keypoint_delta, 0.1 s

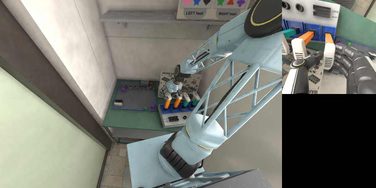R 241 678 549, -9 99 11, -98 -6 -21, 30, tips 0 -28 176, 30 25 178, 0 26 178, -30 26 178. Base. Camera 951, 0 77 64, 100 0 0

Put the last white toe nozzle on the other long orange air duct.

R500505500486499497515501503t500512496i500494498m500492498r500493498 B500500500
